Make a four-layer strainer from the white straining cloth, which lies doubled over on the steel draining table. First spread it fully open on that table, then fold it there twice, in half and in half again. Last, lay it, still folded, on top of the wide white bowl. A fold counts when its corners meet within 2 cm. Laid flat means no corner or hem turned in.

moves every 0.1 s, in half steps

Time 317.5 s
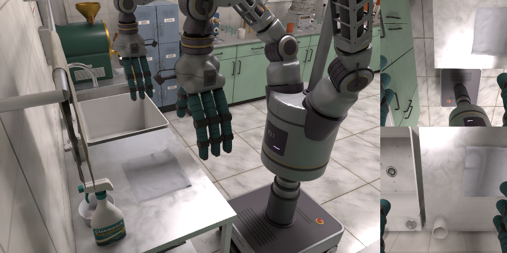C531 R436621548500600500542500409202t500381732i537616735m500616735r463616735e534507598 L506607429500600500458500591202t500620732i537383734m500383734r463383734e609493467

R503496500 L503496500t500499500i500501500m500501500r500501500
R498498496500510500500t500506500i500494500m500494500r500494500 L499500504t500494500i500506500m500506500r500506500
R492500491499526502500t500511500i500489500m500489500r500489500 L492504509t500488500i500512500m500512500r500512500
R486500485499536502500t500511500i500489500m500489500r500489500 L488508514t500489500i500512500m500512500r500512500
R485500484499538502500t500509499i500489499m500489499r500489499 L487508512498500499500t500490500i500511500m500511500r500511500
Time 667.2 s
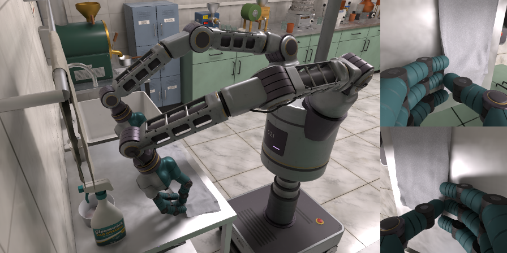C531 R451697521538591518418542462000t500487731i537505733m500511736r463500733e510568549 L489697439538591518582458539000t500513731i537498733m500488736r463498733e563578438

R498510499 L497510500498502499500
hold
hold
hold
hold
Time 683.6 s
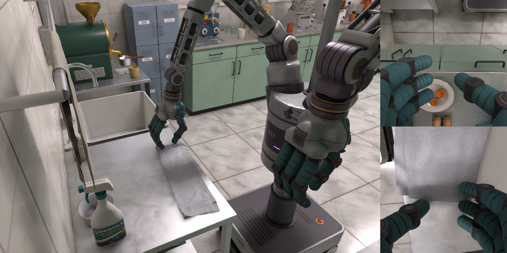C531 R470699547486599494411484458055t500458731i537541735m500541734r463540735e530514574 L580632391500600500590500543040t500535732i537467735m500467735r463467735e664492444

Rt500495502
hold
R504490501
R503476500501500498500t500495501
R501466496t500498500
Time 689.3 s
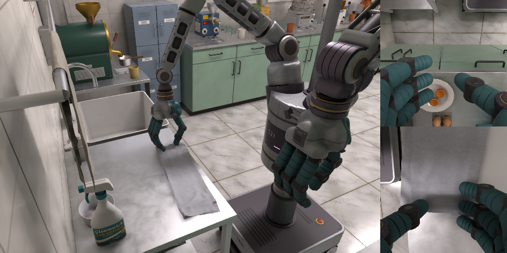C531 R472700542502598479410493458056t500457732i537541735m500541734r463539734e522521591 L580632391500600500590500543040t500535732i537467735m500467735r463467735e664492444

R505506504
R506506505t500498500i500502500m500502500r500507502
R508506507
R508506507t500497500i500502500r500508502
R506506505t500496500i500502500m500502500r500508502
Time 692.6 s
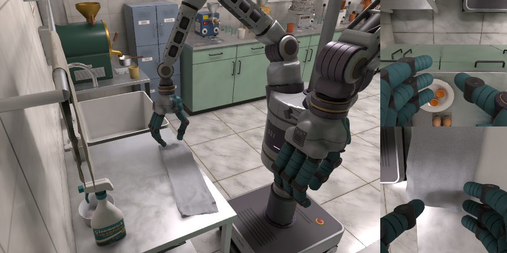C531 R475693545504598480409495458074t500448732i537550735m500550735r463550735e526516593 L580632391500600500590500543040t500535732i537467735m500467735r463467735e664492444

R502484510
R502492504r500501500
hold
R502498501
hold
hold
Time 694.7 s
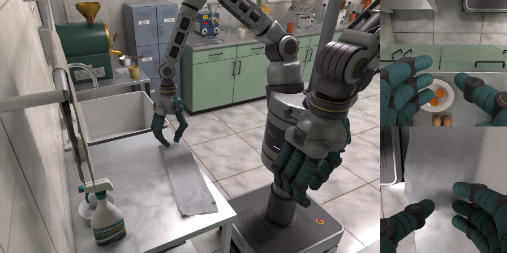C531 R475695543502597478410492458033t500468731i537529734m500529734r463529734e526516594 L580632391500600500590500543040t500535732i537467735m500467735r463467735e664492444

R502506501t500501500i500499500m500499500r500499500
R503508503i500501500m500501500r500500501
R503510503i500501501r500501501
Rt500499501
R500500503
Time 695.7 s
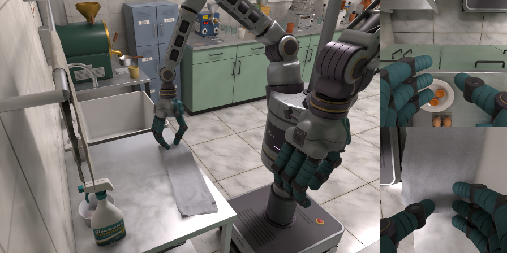C531 R475699543501598478409492459032t500469732i537529735m500529734r463529735e524518593 L580632391500600500590500543040t500535732i537467735m500467735r463467735e664492444

R503508503499500502500
R503508503
R502506504
R503508503
Rr500502501
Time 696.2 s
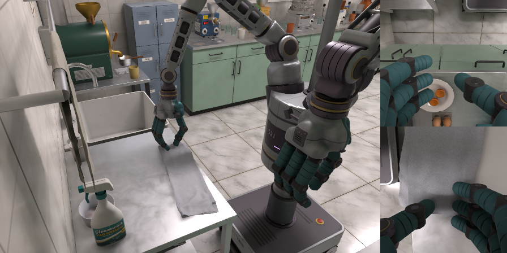C531 R475700543500598478410490458032t500469732i537529735m500529734r463527734e523519593 L580632391500600500590500543040t500535732i537467735m500467735r463467735e664492444

Rr500502501
hold
R503506505r500503501
R506506505
Rt500497500i500502499m500502500r500505501
R508506507500500497500i500502500r500505502
Rt500495500i500503500m500503500r500506502
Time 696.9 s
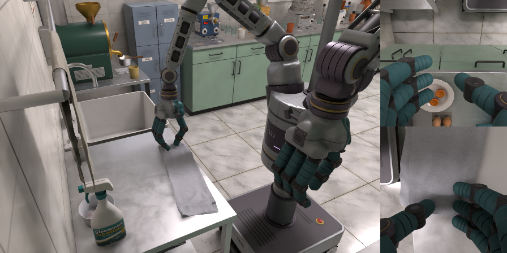C531 R475700543500598478410490458034t500468731i537530734m500530734r463530734e524519593 L580632391500600500590500543040t500535732i537467735m500467735r463467735e664492444

R508504507500500494500t500495501r500506502
Rt500494501i500503500m500503500r500507502
R506506505t500494501i500503500r500506502
R506506505t500494500i500503500m500503500r500507502
R506506505t500494500i500503500r500508502
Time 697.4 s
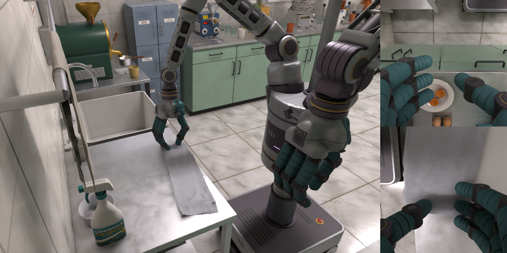C531 R476700544501598478410491458044t500462732i537534735m500534734r463534734e524519593 L580632391500600500590500543040t500535732i537467735m500467735r463467735e664492444

Rm500502500
hold
Rt500499500
Rt500502500i500498500m500499500r500501501
Rt500506498i500496499m500497499r500498499
Rt500510498i500494499m500495499r500495499
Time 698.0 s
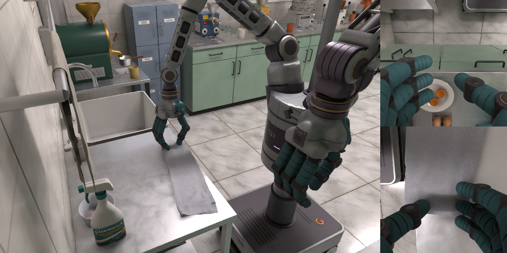C531 R476700544501598479410492458046t500460731i537534735m500535734r463535734e524519593 L580632391500600500590500543040t500535732i537467735m500467735r463467735e664492444

Rt500509498m500495499
hold
Rt500502500
Rm500499500
Rt500498501r500497501
Rt500497501m500500501
Ri500500501r500498501
Rt500497501
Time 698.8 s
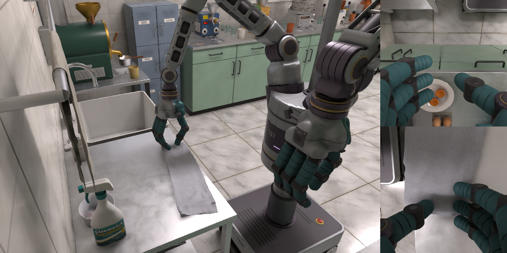C531 R476700544501598478410491458036t500466731i537530734m500530734r463533734e524519593 L580632391500600500590500543040t500535732i537467735m500467735r463467735e664492444

Ri500501500
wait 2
Rm500501500
hold
R505506504501502496500
R507506504511502499500t500498501
R507506504521502500500e511498414
R506506500526502501500e515500397
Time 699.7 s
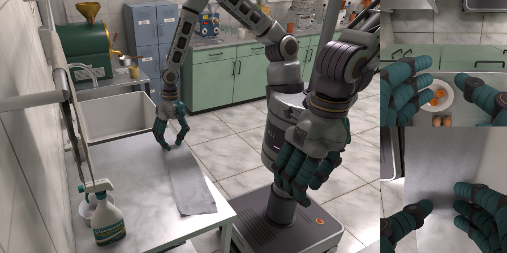C531 R477700544500599485410493458038t500465731i537531734m500531734r463533734e525517585 L580632391500600500590500543040t500535732i537467735m500467735r463467735e664492444

R502504501526500504500
R500502503520498504500
R496502502513496503500
R486500501506494502500
R477500499503492503500t500499500 L500494506
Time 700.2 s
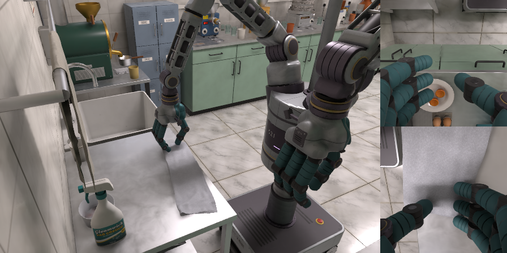C531 R475701544498600499410498456039t500464732i537531734m500531734r463532734e529517569 L580632391500600500590500543040t500535732i537467735m500467735r463467735e664492444

R468502494502492501500
R460502489500492503500
R454500486499494502500 L502498501
R451500486499494502500
R451500486499494502500
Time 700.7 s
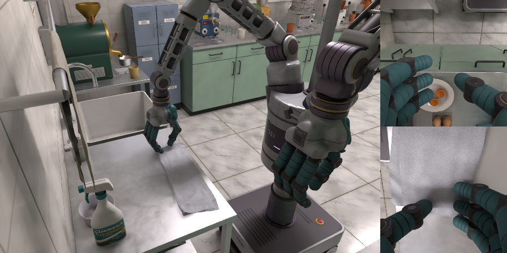C531 R465701540499600500414499450039t500464731i537531734m500531734r463532734e525522568 L580632391500600500590500543040t500535732i537467735m500467735r463467735e664492444

R452500485
R456500486499496504500
R462500488
R474500493
R484500497
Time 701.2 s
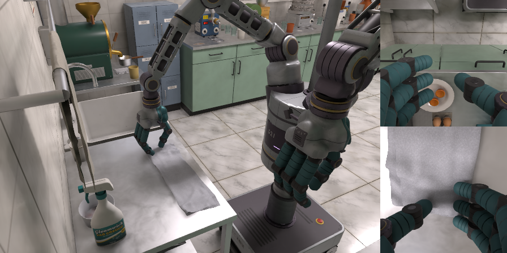C531 R454701537498600500415499447039t500464731i537531734m500531734r463531734e521528567 L580632391500600500591500543040t500535732i537467735m500467735r463467735e664492444

R493500499
R499500502499498502500
R500494503
R500488503499500502500
R500478503
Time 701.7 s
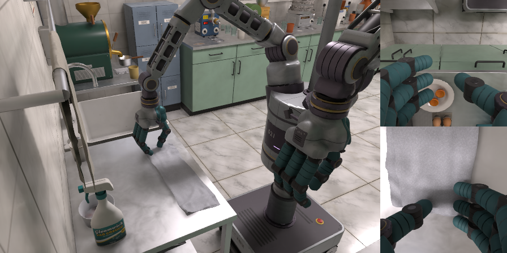C531 R453700537498600499415498447039t500464731i537531734m500531734r463531734e521528567 L580632391500600500590500543040t500535732i537467735m500467735r463467735e664492444

R502470504499502502500
R501462508497506503500t500498500i500505500m500505500r500504500
R498458511497510503500
R494452516497516503500
R494450516497518503500
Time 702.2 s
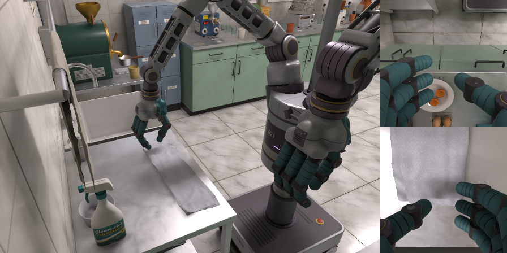C531 R453691538495600498412494453045t500462732i537535734m500535734r463535734e526520570 L580632391500600500590500543040t500535732i537467735m500467735r463467735e664492444

R497466513
hold
R502500504500500500500
hold
hold
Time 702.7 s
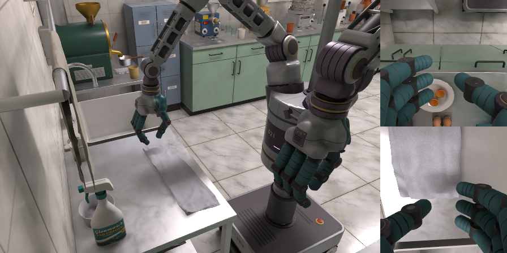C531 R452687540493600497410493458046t500462732i537535734m500536734r463535734e528517572 L580632391500600500590500543040t500535732i537467735m500467735r463467735e664492444

R511506499493500496500t500498500i500502500m500502500r500502500
R520516499484500491500
R523522501479500490500r500502500
R518518500481498491500 L499496504
R517516499482498493500
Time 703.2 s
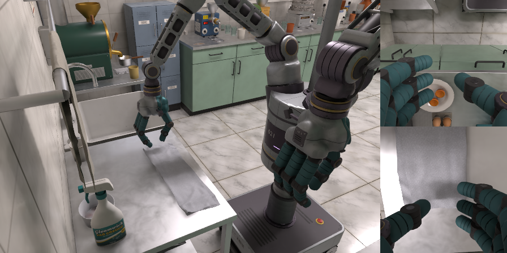C531 R456691538499599486410493458050t500460732i537537734m500538735r463537734e523520582 L580632391500600500590500543040t500535732i537467735m500467735r463467735e664492444

R514514499485500493500
R510514501488500495500 L503496503
R507512501 L503496503
R504512501
R502512501
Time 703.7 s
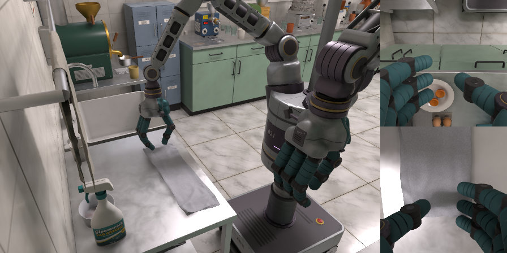C531 R458695538502598479410493458050t500460732i537537734m500538735r463538734e520524589 L580632391500600500590500543040t500535732i537467735m500467735r463467735e664492444

R502510501
R500508503
R502504504
hold
hold
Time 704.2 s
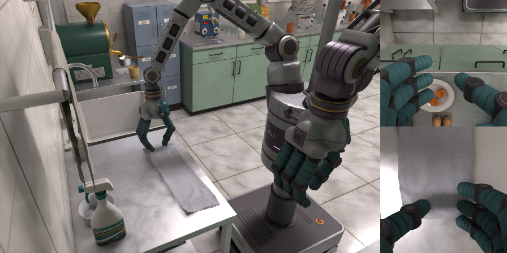C531 R458698538502598479410493458050t500460732i537537734m500538735r463538734e519526589 L580632391500600500590500543040t500535732i537467735m500467735r463467735e664492444

R502496501
hold
R502502501
R502506501
R503508503
R503508503
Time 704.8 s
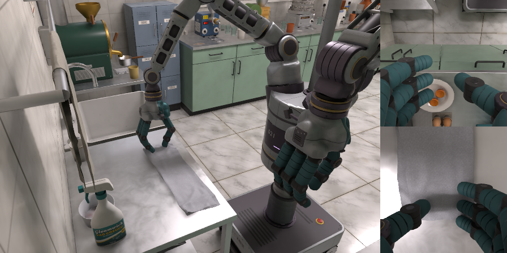C531 R458699538502598479410493458050t500460732i537537734m500538735r463538734e518526589 L580632391500600500590500543040t500535732i537467735m500467735r463467735e664492444

R503508503
R502508501
hold
Rr500501501
hold
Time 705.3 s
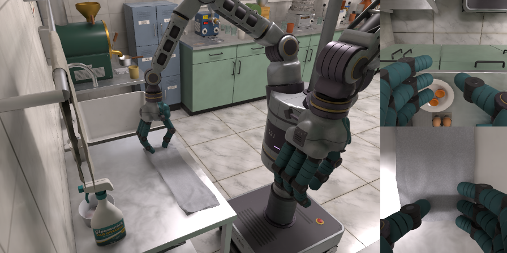C531 R458700538501598479410492458050t500460732i537537734m500538735r463537733e518527589 L580632391500600500590500543040t500535732i537467735m500467735r463467735e664492444

Rr500502502
hold
R506506505
R508506507498500496500t500498501i500502501m500502500r500505502
R508506507t500497501r500505502
R508506507t500495501i500503500m500503500r500506502 L500496503
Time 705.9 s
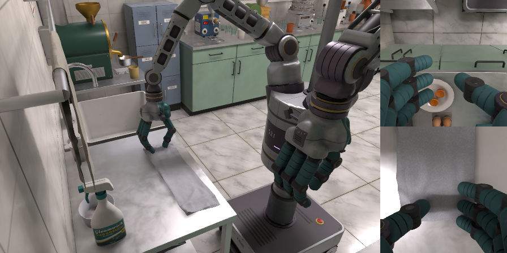C531 R459700538501598479410492458052t500459732i537538735m500539735r463538734e518527589 L580632391500600500590500543040t500535732i537467735m500467735r463467735e664492444

Ri500503500r500506502
R508506507500500494500t500495500r500506502
R508506507t500494500i500503500m500502500r500508502
Rm500502500
R506508505i500503500m500504500r500509501
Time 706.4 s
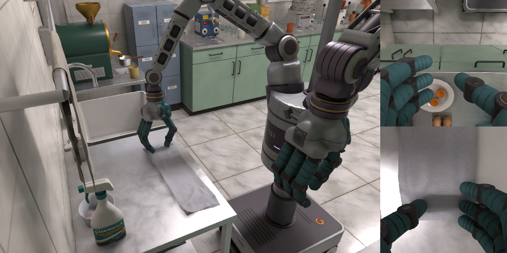C531 R460700538502598479410493458061t500453732i537542735m500542735r463542735e518526589 L580632391500600500590500543040t500535732i537467735m500467735r463467735e664492444

Rt500499500m500503500
Rr500508501
Ri500501500
Rr500507502
hold
hold
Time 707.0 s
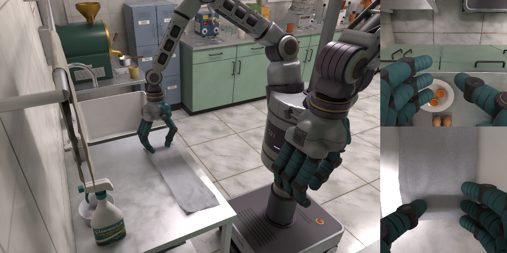C531 R460700539502598479410493458064t500453732i537544735m500545735r463545734e518526589 L580632391500600500590500543040t500535732i537467735m500467735r463467735e664492444

R500494503
R500486503t500503500i500497500m500497500r500502502
R502484501t500509500i500491500m500491500r500491500
R503486503t500511500i500490500m500489500r500486499
R502490501t500505500i500495500m500495500r500492499
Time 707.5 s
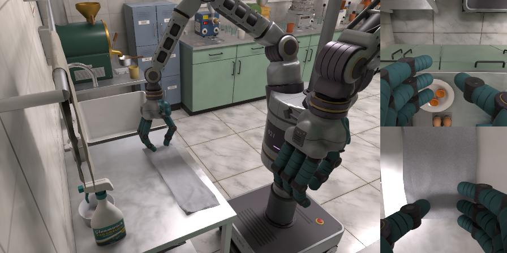C531 R460697539504598479410494458047t500461732i537536735m500536735r463539735e519525590 L580632391500600500590500543040t500535732i537467735m500467735r463467735e664492444

R499494502t500504500i500496500m500496500r500493499
R497498500t500503499r500498499
R497498500t500506498i500496499m500496499r500496499
R497496500500502503500t500501500i500499500m500499500r500499500
R494496500r500498500
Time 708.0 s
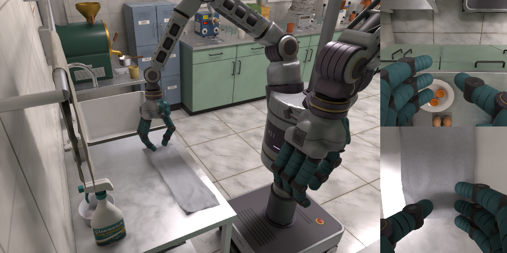C531 R459697538503598479409493458040t500465731i537533734m500533734r463535734e519525590 L580632391500600500590500543040t500535732i537467735m500467735r463467735e664492444

R494496500499500502500
R496498502499500502500r500499500
R497498503
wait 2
R502496501
hold
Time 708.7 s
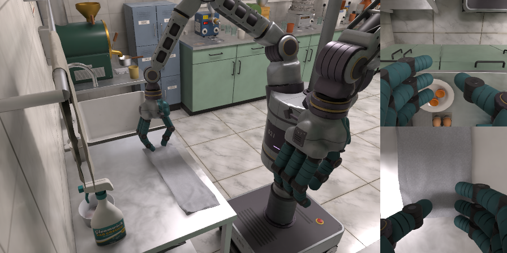C531 R458697538502598478409493458042t500464732i537533735m500533735r463534734e519525590 L580632391500600500590500543040t500535732i537467735m500467735r463467735e664492444

R502502501
R502508501
R502510501
R500508503499500502500
R500508503
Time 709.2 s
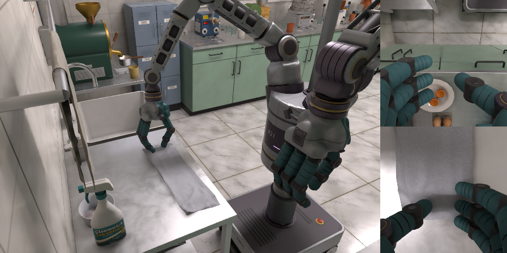C531 R458700538502598478409492458042t500464732i537533735m500533735r463533734e518527590 L580632391500600500591500543040t500535732i537467735m500467735r463467735e664492444

R503508503
Rr500501501
hold
R503506503
hold
Rr500502502
R505506504
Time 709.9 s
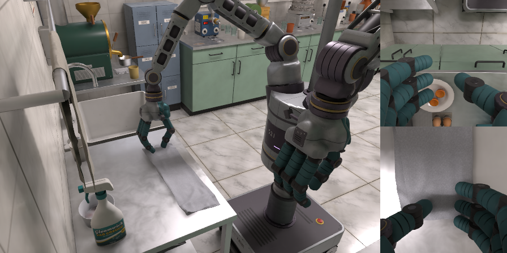C531 R458700538500598478409491458042t500464732i537533735m500533735r463533734e518527590 L580632391500600500590500543040t500535732i537467735m500467735r463467735e664492444

R507506504500500497500t500498501i500502500m500502500r500504502
R509506505t500497501r500505502
R509506505t500496501i500503500m500503500r500506502
R509506505t500495501i500503500m500503500r500506502
R508506507500500494500t500495500i500502500m500502500
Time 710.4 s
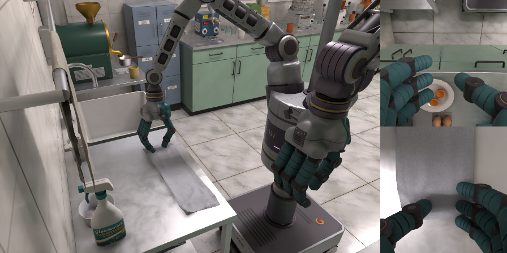C531 R458700539500598479409491458046t500462732i537536735m500536735r463536735e518526589 L580632391500600500591500543040t500535732i537467735m500467735r463467735e664492444

Rt500493500i500503500m500503500r500507501
R506508505t500495500i500501500m500501500
R509508505i500503500m500503500r500508501
Rt500497500i500503500m500503500r500508501
R509506505t500495500i500504500m500504500r500509501
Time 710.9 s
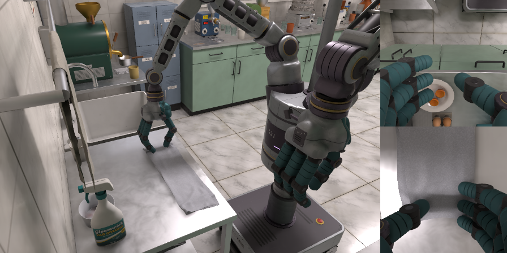C531 R459700539501598479409492458053t500458732i537540735m500540735r463541734e519526589 L580632391500600500590500543040t500535732i537467735m500467735r463467735e664492444

Rt500494500
R506506505t500492501i500503500m500503500r500509502
R506506505500498494500t500492501i500503500m500503500r500509502
Rt500491501i500503500m500503500r500510502
Rr500510502
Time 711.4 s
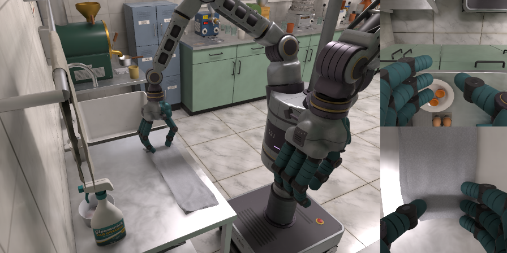C531 R460700540502598479410493458065t500451732i537544735m500544735r463545734e519526590 L580632391500600500590500543040t500535732i537467735m500467735r463467735e664492444

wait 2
Rt500498500
Ri500499500m500499500r500506502
Rt500503499i500497499m500497499r500500501
Rt500507499i500496499m500496499r500498500
Rt500509499i500495499m500495499r500497500
Rr500497500
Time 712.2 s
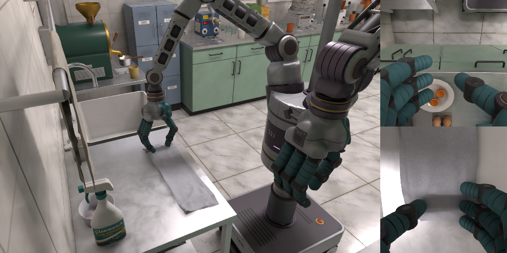C531 R460700539502598479410493458060t500454731i537542734m500542734r463544734e518526590 L580632391500600500590500543040t500535732i537467735m500467735r463467735e664492444

Rt500503500
Ri500498500m500498500r500497501
Rt500499500
R505498504t500498501r500498501 L499498504500506500500
R506488502 L495502509500514500500
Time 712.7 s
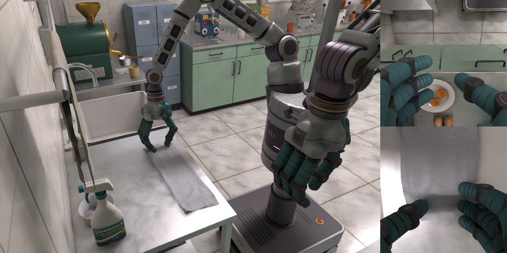C531 R461700540503598479410493458055t500456731i537539734m500539734r463542734e519526590 L580632391500600500592500540040t500535732i537467735m500467735r463467735e664492444

R503478503i500500501m500500501 L491506513500522500500
R500470503r500499500 L487506518499526502500
R503470503502494501500t500503500i500499500m500499500r500498500 L485506524499530502500t500495500i500506500m500506500r500506500
R504474501503488503500t500502500i500498500m500498500 L481504528496532502500t500489500i500512500m500511500r500511500
R504476501505480504500t500507500i500492500m500492500r500493500 L475504532496534502500t500489500i500512500m500512500r500512500
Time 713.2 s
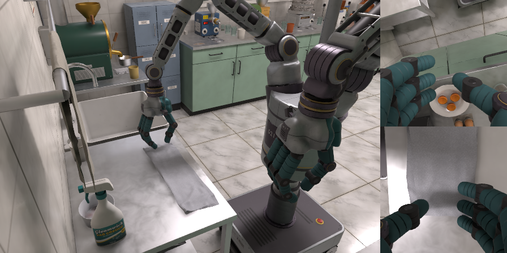C531 R461693540503598481412493452053t500457732i537538734m500538734r463540734e521522590 L575635396499600499599501514026t500529732i537475735m500474735r463474735e663492443

R506476502506472505500t500512500i500488500m500488500r500488500 L469502536497536503500t500499500i500501500m500501500r500501500
R507476501506466508500t500512500i500488500m500488500r500488500 L466502542497536503500t500495499i500502499m500503499r500503499
R510478501508464509500t500512500i500488500m500488500r500488500 L466504542497536503500t500496500i500503500m500503500r500502500
R510480501508464509500t500512500i500495500m500495500r500489500 L466504542497534503500t500496499i500504499m500504499r500504499e492510485
R508482499511464509500t500505500i500495500m500495500r500495500 L467502541497532503500t500495498i500504499m500504499r500504499e492512482
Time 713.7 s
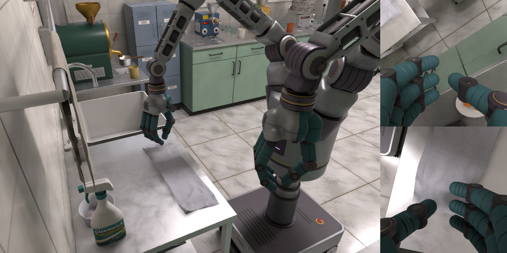C531 R463688540500599487432490427021t500474732i537523735m500523735r463523735e525517589 L566637407497600497598503481015t500523731i537480734m500480734r463480734e661493442

R506488502508474507500t500505500i500497500m500497500r500495500 L478500529499522502500t500501500i500501500m500501500r500500501
R504492501r500499500 Lt500498500i500501500m500501500r500501500
Rt500505498i500497499m500497499r500497499 Lt500501502i500500501m500499501r500500501
Rt500501500i500499500m500499500r500499500 Lt500500501m500501500r500501499
Rt500503499i500498499m500498499r500498499 L503496503500500503500t500496499i500503499m500503499r500503499
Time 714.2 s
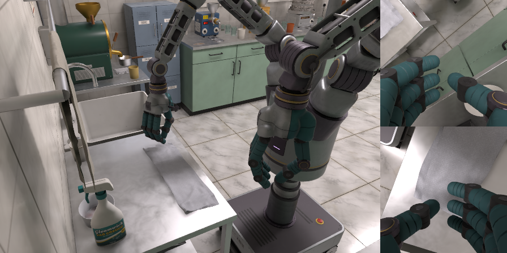C531 R463687540499599490439491421013t500478731i537519734m500519734r463520734e527516587 L563637409496600497597503475013t500522732i537480735m500481734r463481734e660494441

Rt500500501i500501500m500501500r500500501 Lt500500501i500499500m500500501r500499500
Rt500501500i500499500m500499500r500499500 Lt500501500i500499500m500499500r500499500
R502496501500498500500t500499501i500501501m500501501r500500501 L498498506500502500500t500502501r500499501
R504496501502486501500 L482510521498514499500m500499500
R507494504502472504500m500501500 L465522541498526499500
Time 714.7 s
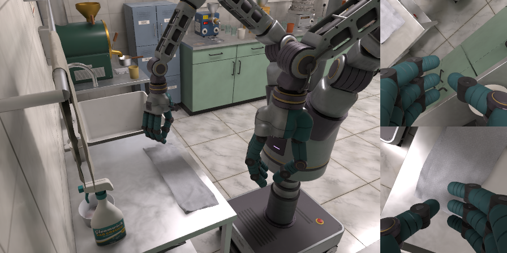C531 R464687540499600490444491417014t500478732i537520735m500520735r463520735e526516587 L561638411495600497595503468014t500522732i537480734m500481734r463480735e660494440

R509494505502464504500 L455528551498534499500
R510492504503464503500 L455526551497534500500
R510492501503464503500 L457524550497534500500
R511494502505464504500 L460524550499534502500
R510494504505466504500 L459526547499534502500
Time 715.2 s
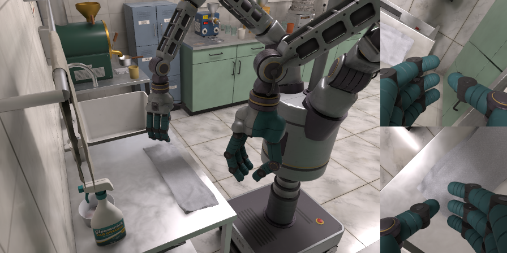C531 R466686540498600493475493403014t500477732i537520735m500520734r463520735e527515589 L549646424496600496580501440014t500523732i537480734m500480735r463480735e650500432

R509494502503466503500 L461526545499534502500
R507492504503464503500 L462524544499534502500e462536467
R507494504503464503500 L463522542499534502500e464536469
R509494502502466504500 L466524539499532502500
R509494502502466504500 L467524538499532502500
